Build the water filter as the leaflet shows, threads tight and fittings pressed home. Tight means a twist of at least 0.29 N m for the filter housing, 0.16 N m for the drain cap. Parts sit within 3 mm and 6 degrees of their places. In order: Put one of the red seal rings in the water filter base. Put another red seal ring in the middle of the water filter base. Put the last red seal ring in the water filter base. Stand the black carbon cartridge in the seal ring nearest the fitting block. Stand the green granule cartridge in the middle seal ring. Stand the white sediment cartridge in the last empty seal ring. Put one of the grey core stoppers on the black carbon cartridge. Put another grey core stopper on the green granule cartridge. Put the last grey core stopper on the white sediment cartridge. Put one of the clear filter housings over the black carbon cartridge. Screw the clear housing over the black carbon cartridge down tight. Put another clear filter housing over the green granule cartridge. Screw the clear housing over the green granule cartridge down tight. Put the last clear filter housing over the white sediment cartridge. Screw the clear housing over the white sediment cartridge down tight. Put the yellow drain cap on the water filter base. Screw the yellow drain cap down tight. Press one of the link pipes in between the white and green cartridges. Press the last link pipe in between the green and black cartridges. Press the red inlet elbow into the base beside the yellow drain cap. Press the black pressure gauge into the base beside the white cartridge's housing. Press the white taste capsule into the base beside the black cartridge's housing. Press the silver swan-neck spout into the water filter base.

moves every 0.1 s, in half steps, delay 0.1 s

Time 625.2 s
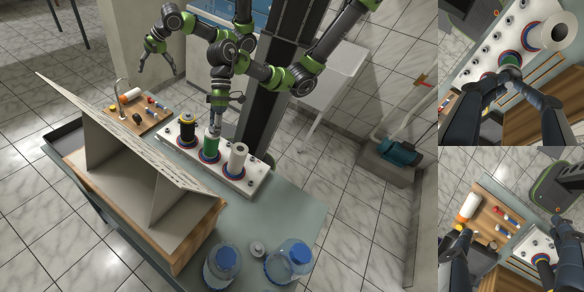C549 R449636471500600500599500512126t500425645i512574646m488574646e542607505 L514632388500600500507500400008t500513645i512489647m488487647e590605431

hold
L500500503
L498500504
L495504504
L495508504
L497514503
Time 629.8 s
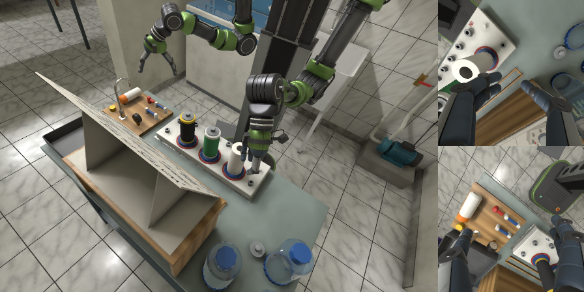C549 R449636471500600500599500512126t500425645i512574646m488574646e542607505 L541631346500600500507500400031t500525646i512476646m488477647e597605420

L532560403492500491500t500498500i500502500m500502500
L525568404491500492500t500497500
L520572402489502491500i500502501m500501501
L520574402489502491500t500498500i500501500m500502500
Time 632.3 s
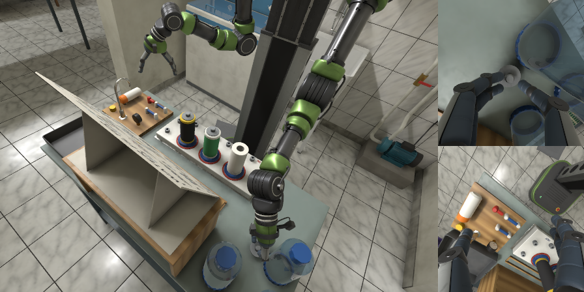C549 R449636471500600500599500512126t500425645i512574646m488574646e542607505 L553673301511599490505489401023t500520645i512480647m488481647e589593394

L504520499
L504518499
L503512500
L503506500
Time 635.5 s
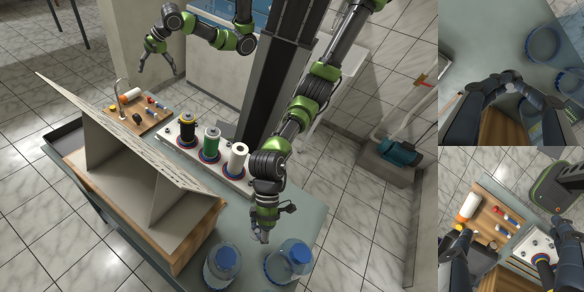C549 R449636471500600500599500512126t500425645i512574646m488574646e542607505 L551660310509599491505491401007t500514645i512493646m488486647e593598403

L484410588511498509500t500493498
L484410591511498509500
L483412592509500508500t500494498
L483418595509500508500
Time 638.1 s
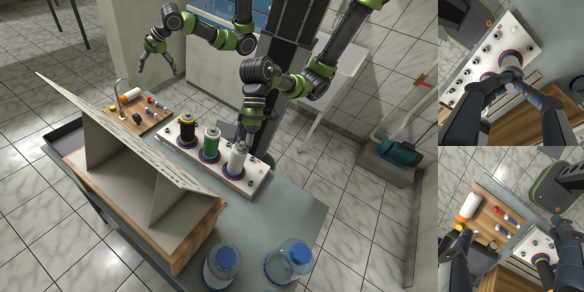C549 R449636471500600500599500512126t500425645i512574646m488574646e542607505 L538633371500600500507500400007t500514645i512493646m488486646e605608432

L502518499
L500516500
L501514502
hold
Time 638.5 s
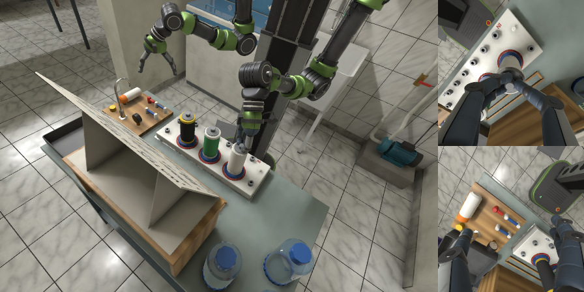C549 R449636471500600500599500512126t500425645i512574646m488574646e542607505 L538636371500600500507500400007t500514645i512493646m488486646e606609432

L503506503
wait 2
L501502502
L503498503t500496499i500501500m500506498
Lt500499499m500502499
Lt500501500i500499500m500499500
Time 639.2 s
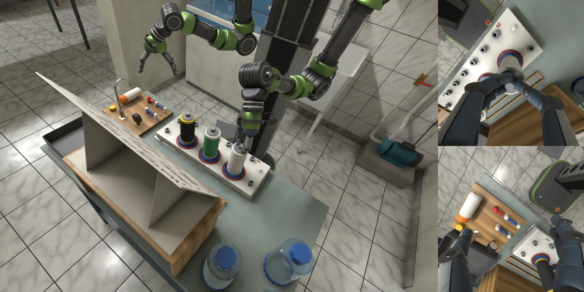C549 R449636471500600500599500512126t500425645i512574646m488574646e542607505 L538636371500600500507500400006t500514645i512494646m488487646e606609432

Lt500502500i500498500m500498500
L501498502t500503500i500496500m500497500
Lt500504500i500495500m500496500
Lt500510500i500485500m500490500
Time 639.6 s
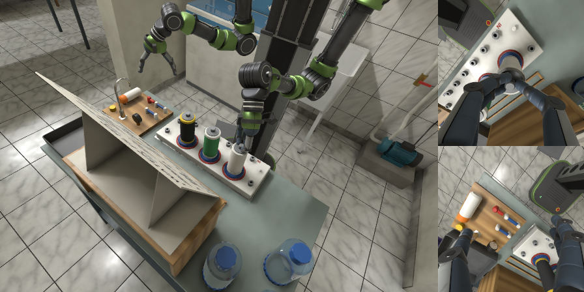C549 R449636471500600500599500512126t500425645i512574646m488574646e542607505 L538636371500600500507500400011t500516645i512492646m488484646e606609433

Lt500507500m500493500
hold
hold
hold
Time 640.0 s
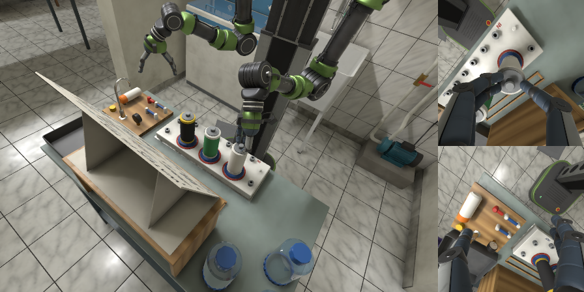C549 R449636471500600500599500512126t500425645i512574646m488574646e542607505 L538636371500600500507500400029t500524645i512478646m488477646e606609432

hold
Lt500501500
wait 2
L503488500
L503476500i500499500m500499500
L505456493
L507446483t500503500i500497500m500497500
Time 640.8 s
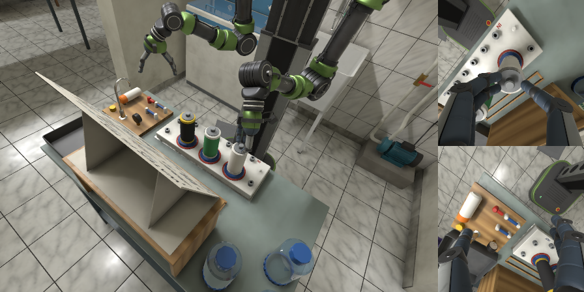C549 R449636471500600500599500512126t500425645i512574646m488574646e542607505 L538635371500600500507500400032t500525645i512477646m488476646e605609432

L516450454500502500500
L523464426500504500500t500504500i500495500m500496500
L532478400500506500500
L537488388t500504500i500495500m500495500
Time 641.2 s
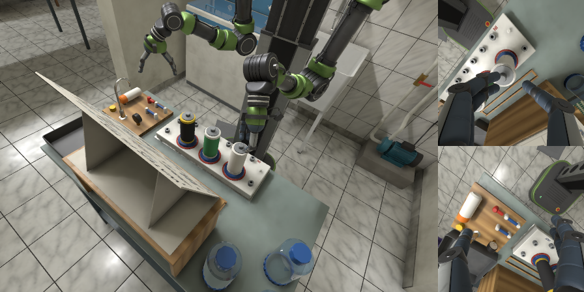C549 R449636471500600500599500512126t500425645i512574646m488574646e542607505 L539628366500600500506500400038t500528645i512473646m488473646e602608429

L540492379498506501500
L542494378498506501500t500505500i500496500m500496500
L543494377497506500500m500497500
L543494377497506500500t500505500i500496500m500496500
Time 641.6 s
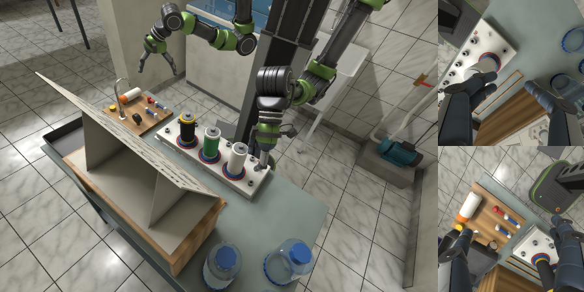C549 R449636471500600500599500512126t500425645i512574646m488574646e542607505 L545626347500600501503501400047t500532645i512469646m488469647e599606421

L541494376499506498500i500496500m500496500
L539494375500506500500t500504500i500495500m500495500
L538494376498506501500t500504500m500496500
L541494376498506501500t500504500i500496500m500496500
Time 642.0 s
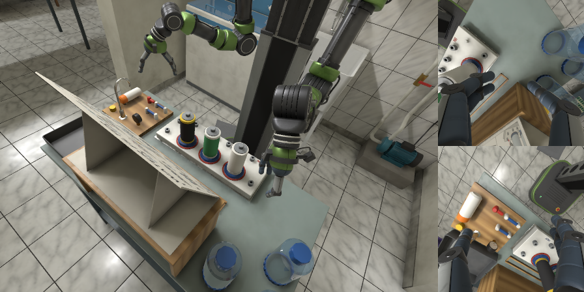C549 R449636471500600500599500512126t500425645i512574646m488574646e542607505 L551626328500600501500501400056t500537645i512464646m488464646e597602410

L542492378497506500500t500504500i500496500m500496500
L542492378497506500500t500504500i500496500m500496500
L540492379497506500500t500504500i500496500m500496500
L539494386498506501500i500496500m500496500
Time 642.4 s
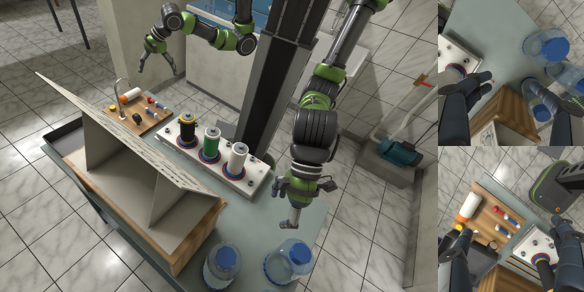C549 R450636471500600500599500512126t500425645i512574646m488574646e542607505 L557625308500600501496501400065t500542645i512460646m488460646e596597398

L531494408
L523496435
L514496464
L507496483
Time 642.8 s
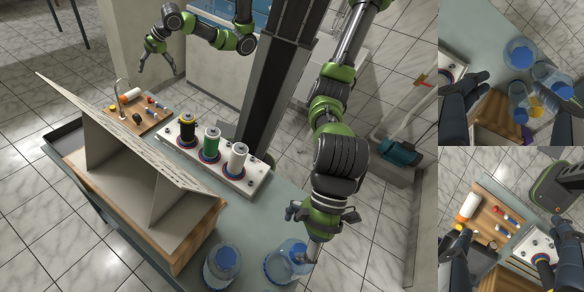C549 R450636471500600500599500512126t500425645i512574646m488574646e542607505 L562625292500600501494501400071t500544645i512456646m488456646e596590387

hold
hold
hold
B501501499
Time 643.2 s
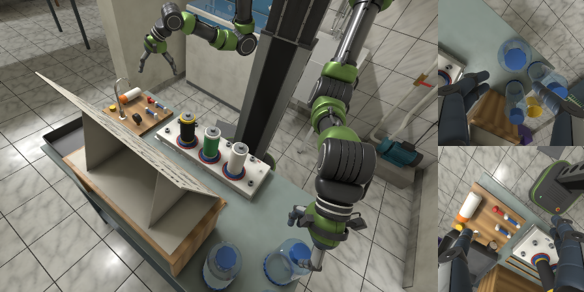C549 R450636471500600500599500512126t500425645i512574646m488574646e542607505 L563624290500600500494500400071t500544645i512456646m488456646e596589385

B506507489
B515516473
B522524460
B523525461
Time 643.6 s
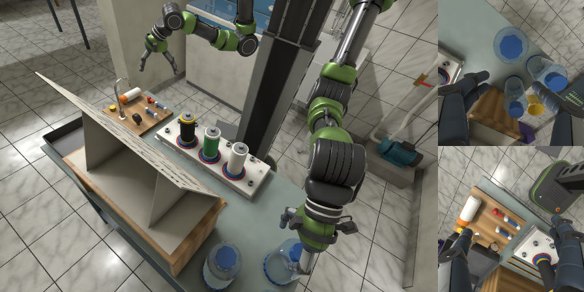C549 R450636473500600500600500507126t500425645i512574646m488574646e544607502 L554623287500600500489500401071t500544645i512456646m488456646e593589381

B516517473
hold
hold
hold
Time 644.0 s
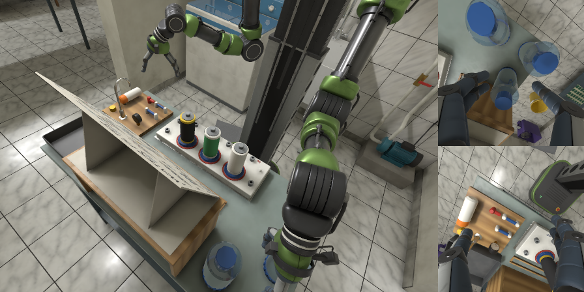C549 R453635470500600501600500501126t500425645i512574646m488574646e548607495 L544626277500600501482501402071t500544645i512456646m488456646e587589370

hold
hold
hold
hold
